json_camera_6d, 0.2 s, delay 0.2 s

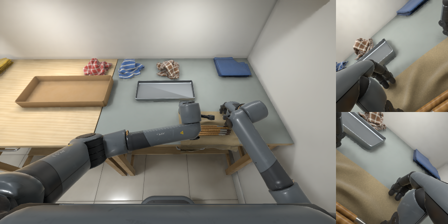R 293 27 734, 0 58 81, 0 -81 58, 55, tips 17 11 124, 27 82 125, 6 82 124, -13 40 67. L 96 27 734, 0 58 82, 0 82 -58, 55, tips 17 -11 123, 27 -82 125, 6 -82 124, -13 -40 67. Base. Head 0 54. Camera 629, 0 -58 -81
{"right": {"position": [0.293, 0.027, 0.734], "rotation": [-1.000, -0.001, 0.001, 0.002, -0.814, 0.581], "gripper": 0.055, "thumb": [0.017, 0.011, 0.124], "index": [0.027, 0.082, 0.125], "middle": [0.006, 0.082, 0.124], "ring": [-0.013, 0.040, 0.067]}, "left": {"position": [0.096, 0.027, 0.734], "rotation": [1.000, 0.000, 0.002, 0.002, 0.815, -0.579], "gripper": 0.055, "thumb": [0.017, -0.011, 0.123], "index": [0.027, -0.082, 0.125], "middle": [0.006, -0.082, 0.124], "ring": [-0.013, -0.040, 0.067]}, "base": [0.000, 0.000, 0.000], "head": [0.000, 0.949]}

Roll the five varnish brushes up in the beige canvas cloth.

{"right": {"position": [0.293, 0.032, 0.734], "rotation": [-1.000, -0.002, 0.000, 0.001, -0.813, 0.582], "gripper": 0.006, "thumb": [0.019, 0.048, 0.115], "index": [0.026, 0.063, 0.122], "middle": [0.006, 0.064, 0.120], "ring": [-0.013, 0.040, 0.064]}, "left": {"position": [0.097, 0.031, 0.734], "rotation": [1.000, 0.000, 0.002, 0.001, 0.813, -0.583], "gripper": 0.011, "thumb": [0.019, -0.045, 0.116], "index": [0.026, -0.066, 0.123], "middle": [0.006, -0.067, 0.121], "ring": [-0.013, -0.040, 0.064]}, "base": [0.000, 0.000, 0.000], "head": [0.000, 0.950]}
